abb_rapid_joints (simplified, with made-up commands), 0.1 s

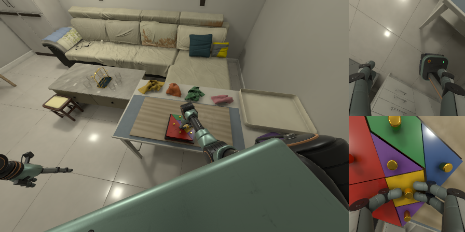R joints 16 1 68 -4 -86 83, 490 -265 838, -3 -8 -100, 12 -99 8, 20, tips 0 -18 127, 12 19 130, -12 20 131. L joints -15 72 105 68 -80 104, 380 492 1029, 0 0 -100, 0 -100 0, 126, tips 0 75 145, 12 -74 147, -12 -74 147. Torso joints 885. Base. Head -20 56. Camera 119 -23 1635, 53 -19 -83, -34 -94 0
T_ROB_R: MoveAbsJ [15.8,1.1,68.4,-3.8,-86.0,83.2], v10, fine, tool0;
T_ROB_R: g_MoveTo 20.1;
T_ROB_R: Set_thumb [0.0,-17.6,127.3];
T_ROB_R: Set_index [11.5,19.2,130.1];
T_ROB_R: Set_middle [-11.5,20.0,130.6];
T_ROB_L: MoveAbsJ [-14.9,71.5,105.1,68.5,-80.3,104.5], v10, fine, tool0;
T_ROB_L: g_MoveTo 126.1;
T_ROB_L: Set_thumb [0.0,75.1,145.4];
T_ROB_L: Set_index [11.5,-74.1,146.5];
T_ROB_L: Set_middle [-11.5,-74.1,146.5];
Set_torso [885.0];
Set_base [0.0,0.0,0.0];
Set_head [-20.0,55.9];

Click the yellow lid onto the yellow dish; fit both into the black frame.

T_ROB_R: MoveAbsJ [15.7,1.0,68.3,-3.9,-86.2,83.2], v20, fine, tool0;
T_ROB_R: g_MoveTo 33.9;
T_ROB_R: Set_thumb [0.0,-30.6,131.3];
T_ROB_R: Set_index [11.5,28.2,130.1];
T_ROB_R: Set_middle [-11.5,23.0,130.6];
T_ROB_L: MoveAbsJ [-14.8,71.4,105.0,68.4,-80.4,104.4], v10, fine, tool0;
Set_base [-0.1,0.0,0.0];
